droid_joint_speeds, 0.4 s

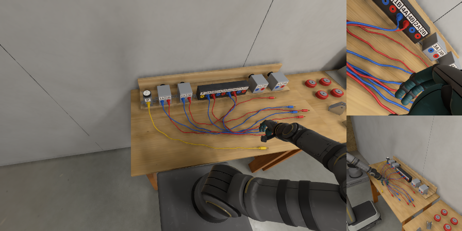R joints 130 38 68 129 -35 10 -27, 280 -319 929, -1 -8 -100, 96 -28 1, 23, tips 13 22 104, 20 57 105, 6 57 105. Torso joints 592. Base. Head -9 55. Camera 10 147 1553, 57 -9 -82, -15 -99 0

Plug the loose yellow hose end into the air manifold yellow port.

[0.13, 0.42, -0.14, -0.08, -0.23, 0.10, -0.45, 0.72, 0.000, 0.000, 0.000, 0.000, 0.000, 0.000, 0.000, 0.000, 0.000, 0.000, 0.000, 0.000, 0.000, 0.00, 0.00]
